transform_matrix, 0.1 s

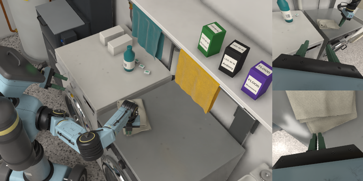R 120 -569 36, 0 0 -100, 27 -96 0, 6. L 270 -170 148, 17 -88 -45, -99 -15 -7, 58. Camera -727 -746 1422, 63 11 -77, 21 -98 3
right matrix: 0.964 0.268 0.002 0.120 0.268 -0.964 0.003 -0.569 0.003 -0.002 -1.000 0.036; gripper: 0.006
left matrix: 0.007 -0.986 0.166 0.270 -0.452 -0.151 -0.879 -0.170 0.892 -0.069 -0.447 0.148; gripper: 0.058

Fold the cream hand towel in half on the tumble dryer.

right matrix: 0.993 0.114 0.003 0.124 0.114 -0.993 0.007 -0.569 0.004 -0.006 -1.000 0.038; gripper: 0.015
left matrix: 0.007 -0.986 0.166 0.270 -0.452 -0.151 -0.879 -0.170 0.892 -0.069 -0.447 0.147
